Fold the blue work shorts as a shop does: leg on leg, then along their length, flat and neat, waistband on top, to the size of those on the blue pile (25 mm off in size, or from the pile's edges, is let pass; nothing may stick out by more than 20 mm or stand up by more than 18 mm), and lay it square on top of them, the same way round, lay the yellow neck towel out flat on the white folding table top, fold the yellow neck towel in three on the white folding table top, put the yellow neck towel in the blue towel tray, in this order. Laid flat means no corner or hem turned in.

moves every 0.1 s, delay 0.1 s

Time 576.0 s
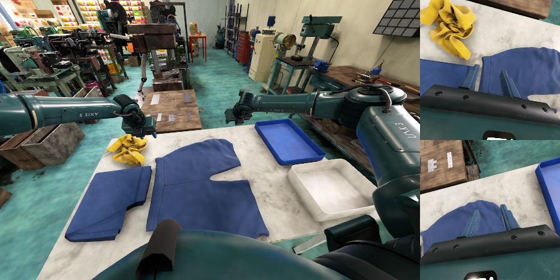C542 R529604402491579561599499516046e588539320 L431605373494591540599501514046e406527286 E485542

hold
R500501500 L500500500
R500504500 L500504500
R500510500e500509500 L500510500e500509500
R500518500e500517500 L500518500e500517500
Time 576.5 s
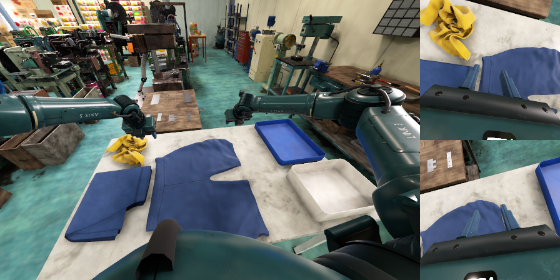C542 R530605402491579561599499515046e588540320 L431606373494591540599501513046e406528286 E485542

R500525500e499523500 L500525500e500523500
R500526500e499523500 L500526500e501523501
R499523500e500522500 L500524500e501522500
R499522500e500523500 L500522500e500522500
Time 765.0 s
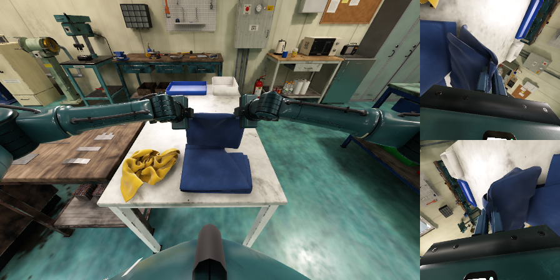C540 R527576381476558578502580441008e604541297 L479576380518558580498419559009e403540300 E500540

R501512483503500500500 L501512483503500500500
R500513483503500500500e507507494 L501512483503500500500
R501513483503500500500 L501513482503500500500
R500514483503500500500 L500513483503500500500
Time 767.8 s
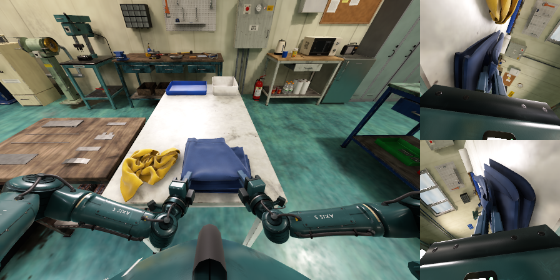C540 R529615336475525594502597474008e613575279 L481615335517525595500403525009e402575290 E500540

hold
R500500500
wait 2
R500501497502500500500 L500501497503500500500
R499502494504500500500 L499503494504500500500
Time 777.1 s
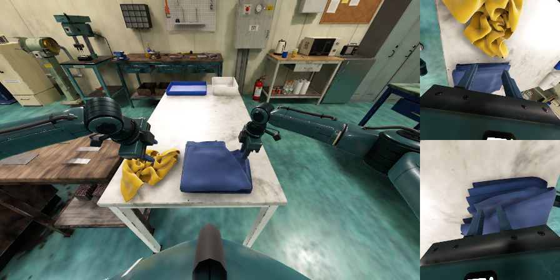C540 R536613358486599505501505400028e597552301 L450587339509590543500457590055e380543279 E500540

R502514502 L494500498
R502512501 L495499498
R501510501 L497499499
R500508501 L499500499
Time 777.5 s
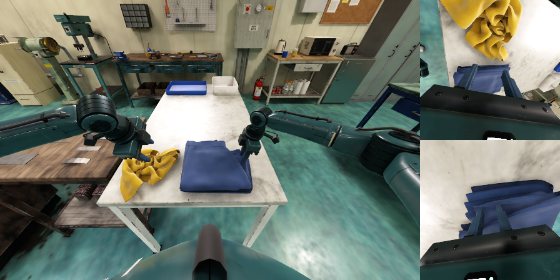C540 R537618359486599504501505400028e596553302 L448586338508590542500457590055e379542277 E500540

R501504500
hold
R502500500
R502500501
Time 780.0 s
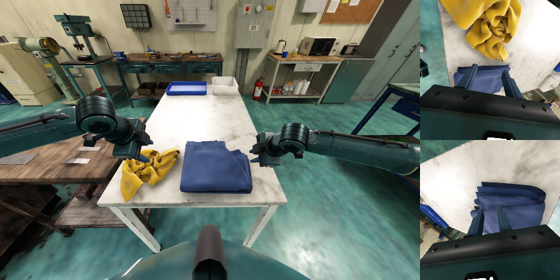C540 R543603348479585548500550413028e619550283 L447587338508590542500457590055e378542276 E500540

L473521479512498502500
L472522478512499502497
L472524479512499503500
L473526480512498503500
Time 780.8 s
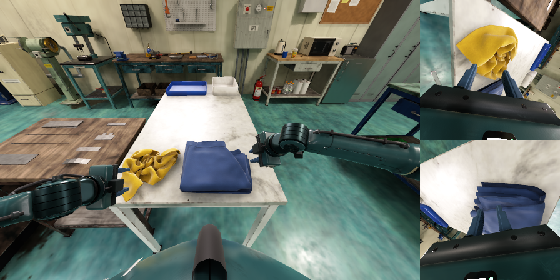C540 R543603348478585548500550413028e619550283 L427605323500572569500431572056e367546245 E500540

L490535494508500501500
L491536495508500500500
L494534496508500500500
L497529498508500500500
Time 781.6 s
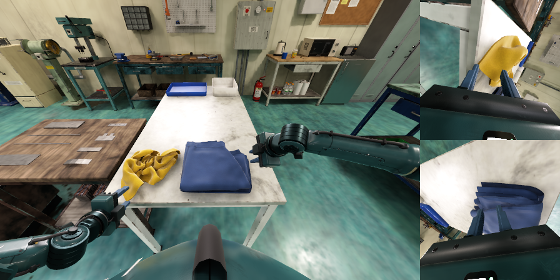C540 R542604348478585549500550413028e618550285 L422624320499554584501416554044e367552247 E500540

L498499506499500500512
hold
hold
L501498507502501500500
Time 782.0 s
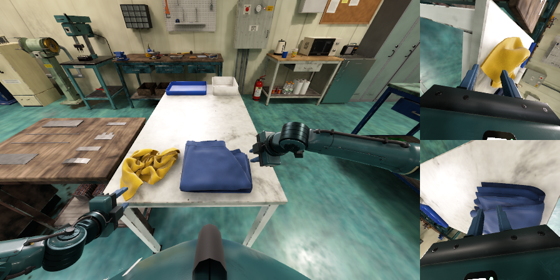C540 R542603348479585548500550413028e618550284 L422624318498556583501417556050e367551245 E500540

L501497506
hold
L501497505502500500509
L501497503501500500500
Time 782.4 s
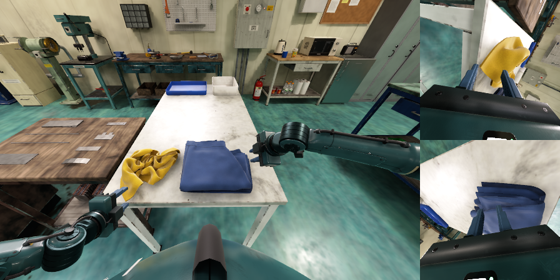C540 R543603348479585548500550413028e619549283 L422624318499556583501417556051e367550244 E500540

L501498500500500499508
L500499498
L499498496500500500507
L499501497
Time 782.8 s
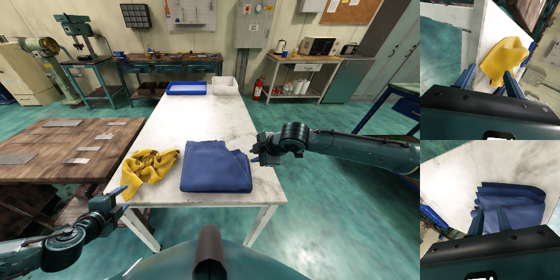C540 R543603348479585548500550413028e619549283 L422623317499556583500417556066e367550244 E500540

L499504500499500500507
L499508503
L499511504500500500508
L499513503
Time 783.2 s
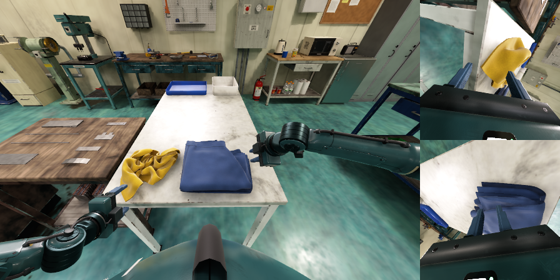C540 R543603348479585548500550413028e619549283 L422625317499557582500418557080e367550244 E500540

L499513502
L499512501
L499513501
L499514501
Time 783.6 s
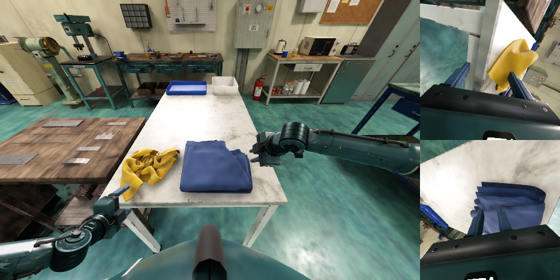C540 R543603348479585548500549413028e619549283 L421630318499556583500417556084e368553247 E500540

L500514500
L501512500
L500509500
L500506500
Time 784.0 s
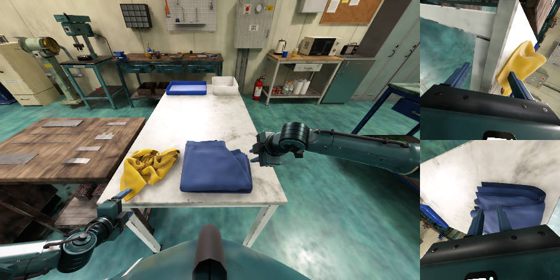C540 R543603348479585548500549413028e619549283 L421635318499556583500417556084e369556249 E500540

L500503499500500500496
L500501499501500500500
L500500498503500500493
L500500495504500500500
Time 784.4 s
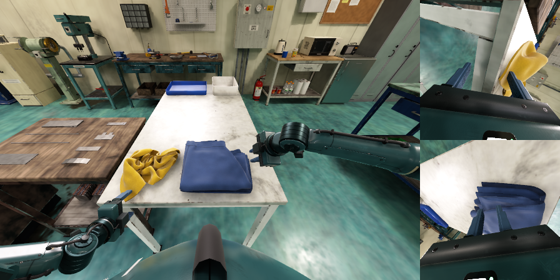C540 R543603348479585548500550413028e619549283 L421636318499555583500417555077e369557250 E500540

L499500492504500500496
L499500491505500500500
L499500491505500500496
L500499492505500500500
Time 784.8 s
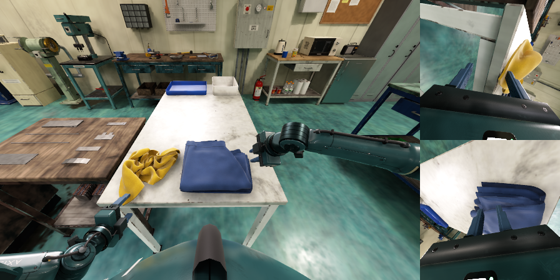C540 R543603348479585548500550413028e619549283 L421636315499550587500413550073e369558249 E500540

L501499493504500500500
L501499496503500500500
hold
L500500499501500500500
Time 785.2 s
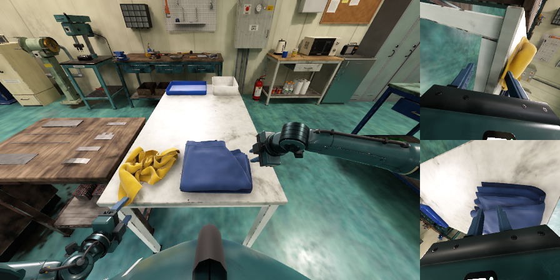C540 R543603348479585548500549413028e619549283 L421636313499545589500411545069e370560248 E500540

L500500500
hold
hold
hold
hold
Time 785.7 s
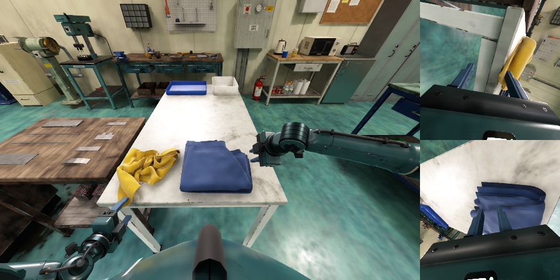C540 R543603348479585548500550413028e619549283 L421636313499544590500410544069e370560248 E500540

hold
L500498500502500500492
L501497500505500500483
L501496499506500500500
L500496499506500500485
L499496501506500500500
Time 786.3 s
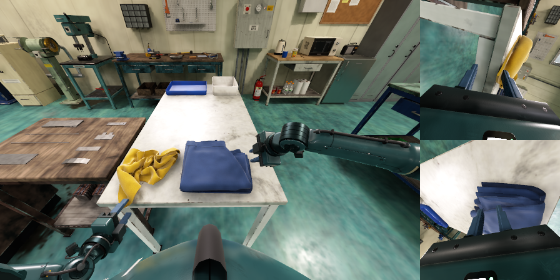C540 R543603348479585548500550413028e619549283 L422634313499539592500408539053e370561248 E500540

L500495502507500500488
L500494503508500500500
L500494502508500500488
L500493502508500500500
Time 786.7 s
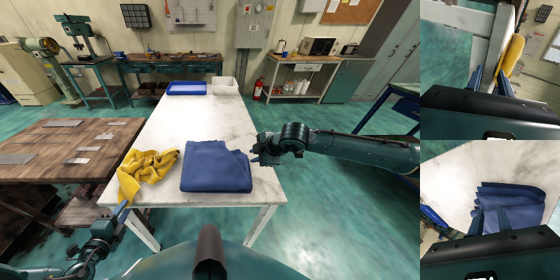C540 R543603348479585548500549413028e619549283 L422632313499529596501404529033e371563249 E500540

L500494502508500500490
L500494501506500500500
L500493501505500500493
L500493501504500500500
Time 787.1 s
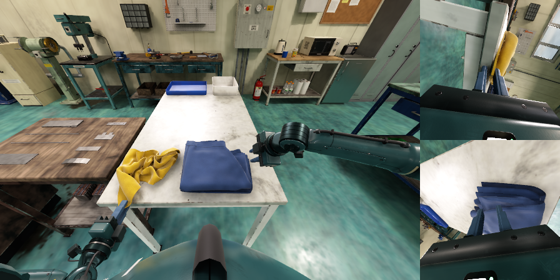C540 R543603348479585548500549413028e619549283 L422630314499520598500402520015e371565249 E500540

L500494501504500500500
hold
hold
L500500501500500500497
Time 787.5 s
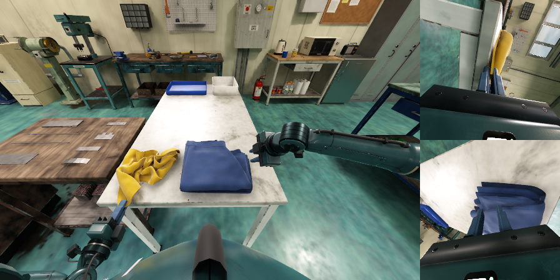C540 R543603348479585548500550413028e619549283 L422627314499515599500401515006e372565249 E500540

hold
L500500501501500500504
L500500501501500500495
L500501500500500500500
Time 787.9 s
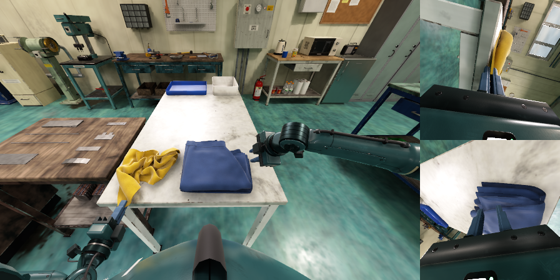C540 R543603348479585548500550413028e619549283 L422627314499514599500401514005e372565249 E500540

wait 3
L500500501
hold
hold
L500488503499500500500
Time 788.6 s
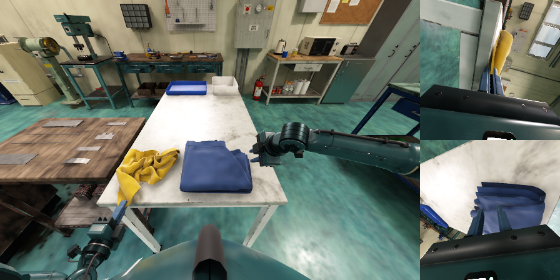C540 R543603348479585548500550413028e619549283 L422627314499514599500401514003e372565249 E500540

L500476506498500500500
L501468509
L502468509498500500500
L502468511497500500500
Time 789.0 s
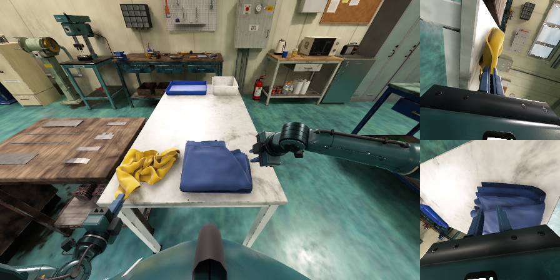C540 R543603348479585548500550413028e619549283 L422618316499517599500401517003e369560247 E500540

L502470514495500500500
L501473518494500500500
L501475521494500500500
L501476523494500500500
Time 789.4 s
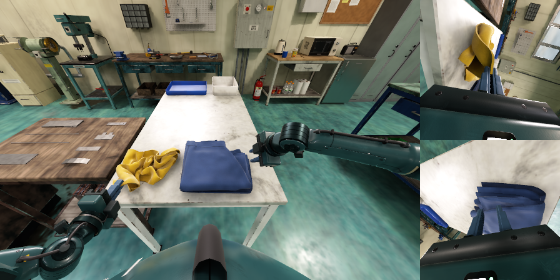C540 R543603348479585548500550413028e619549283 L422606323499524597500403524003e367551243 E500540

L501475525494500500500
L502476526495500500500
L502476525495500500500
L502475522494500500500
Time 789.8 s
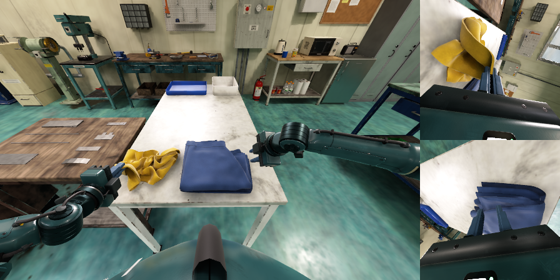C540 R543603348479585548500550413028e619549283 L423596333499531595501405531003e367548242 E500540

L502472518494500500500
L503469515495500500500
L503467513495500500500
L503465512495500500500
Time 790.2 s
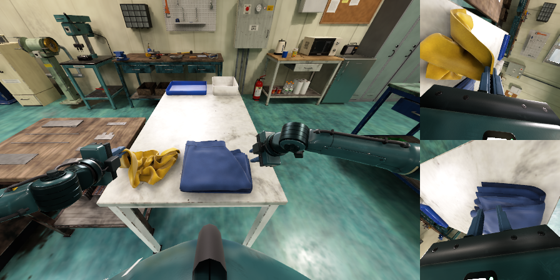C540 R543603348479585548500550413028e619549283 L424584341499538592501408538003e367546244 E500540

L504464512496500500500e501492510
L504463512496500500500
L503461511496500500500
L504461509496500500500
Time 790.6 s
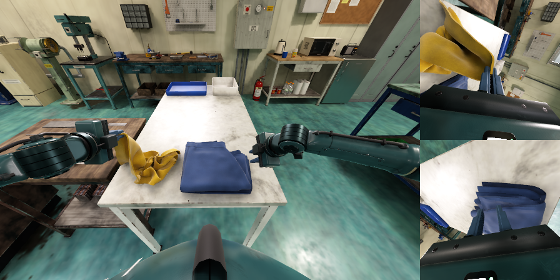C540 R543604348479585548500550413028e619550283 L425570346499544590501410544003e367544248 E500540

L503460508496500500500
L504459507496500499500
L503458506496500499500
L504457504496500500500
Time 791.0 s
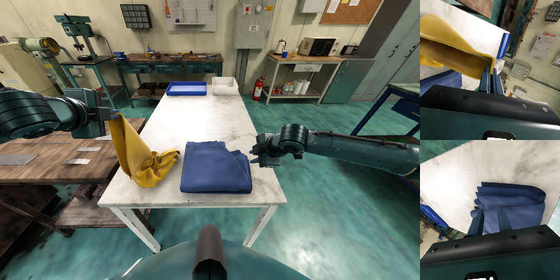C540 R543604348479585548500550413028e619550283 L427553349499549587500413549003e369542255 E500540

L504458501496500500500e508484519
L503459501
L502460501
L503459501
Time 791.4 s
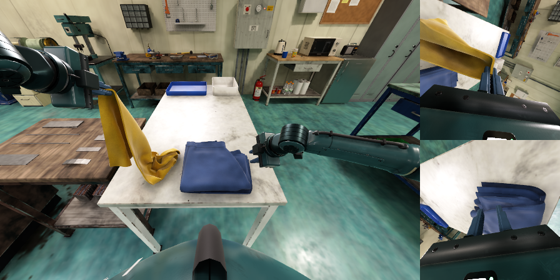C540 R543604348479585548500550413028e619550283 L428535350499553585501415553003e371536262 E500540

L503458501
L503458501
L503458501
L502459500
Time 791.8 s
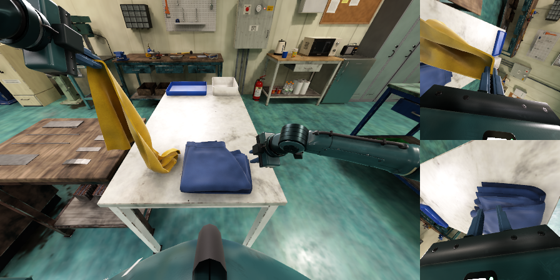C540 R543604348479585548500550413028e619550283 L429520350499553585500415553003e375531269 E500540

L502459500
L502460500e513478511
L502463500
L502464500
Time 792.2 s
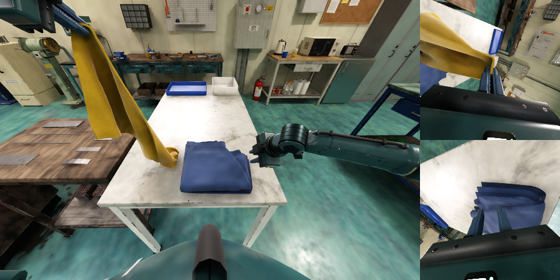C540 R543604348479585548500549413028e619550283 L430501350499553585500415553003e380522275 E500540

L502466500
L502468500
L501473500
L501483500
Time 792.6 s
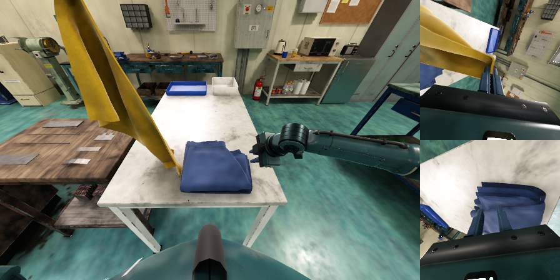C540 R543604348479585548500550413028e619550283 L431487350499553585500415553003e386515279 E500540

hold
hold
hold
L500500500499500500500
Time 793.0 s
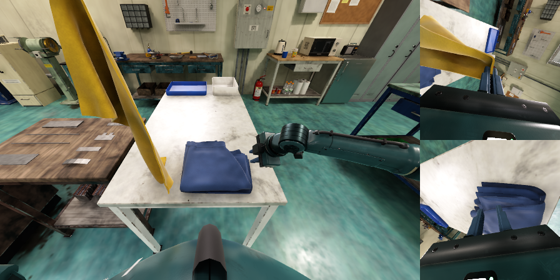C540 R543604348479585548500550413028e619550283 L431485350499553585500415553003e388512280 E500540

hold
hold
hold
hold
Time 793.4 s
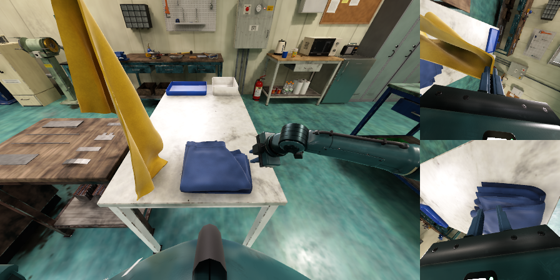C540 R543604348479585548500549413028e619550283 L431485350499553585500415553003e388512280 E500540

hold
hold
hold
hold
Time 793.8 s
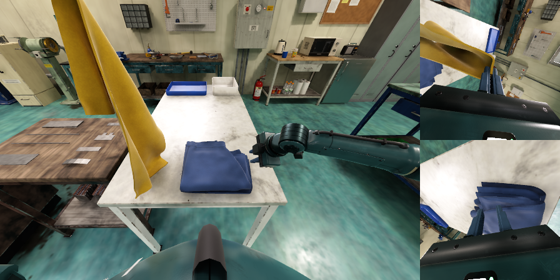C540 R543604348479585548500549413028e619550283 L431485350499553585500415553003e388512280 E500540

hold
hold
hold
hold
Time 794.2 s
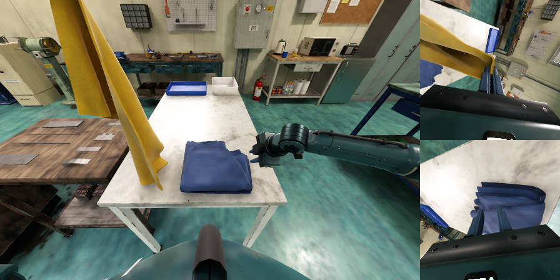C540 R543604348479585548500549413028e619550283 L431485350499553585500415553003e388512280 E500540

hold
hold
hold
hold
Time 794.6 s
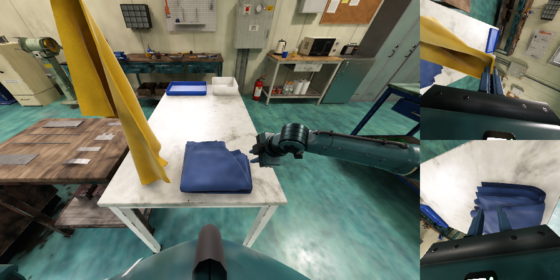C540 R543604348479585548500549413028e619550283 L431485350499553585500415553003e388512280 E500540

hold
hold
hold
hold
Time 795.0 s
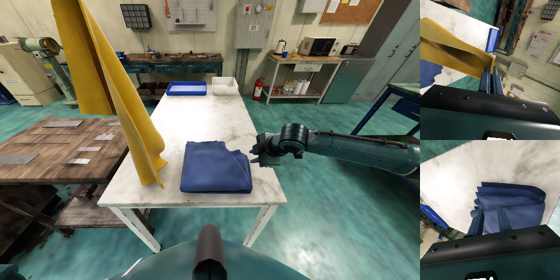C540 R543604348479585548500549413028e619550283 L431485350499553585500415553003e388512280 E500540

hold
hold
hold
hold
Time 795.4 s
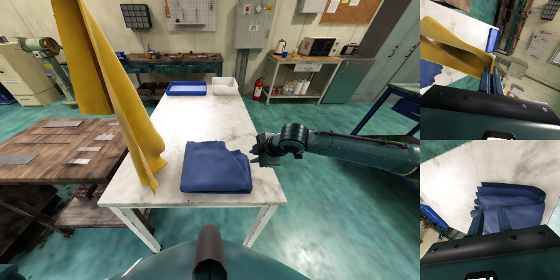C540 R543604348479585548500549413028e619550283 L431485350499553585500415553003e388512280 E500540

hold
hold
hold
hold
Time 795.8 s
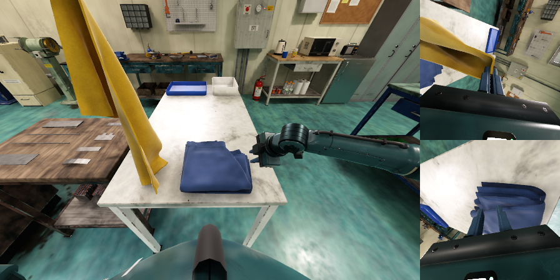C540 R543604348479585548500549413028e619550283 L431485350499553585500415553003e388512280 E500540

hold
hold
hold
hold
